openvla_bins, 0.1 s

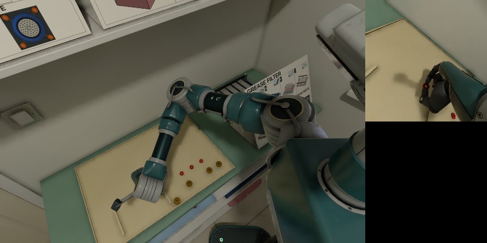R -157 265 770, 6 65 76, -53 -62 58, 4, tips 18 33 106, 19 59 107, 7 44 65, -10 42 57, -22 41 52. Base. Camera 1649, -7 -65 -76

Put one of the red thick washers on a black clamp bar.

134 116 136 128 129 130 0 128 128 128 128 128 128 128 128 128 128 128 128 128 128 128 128 128 128
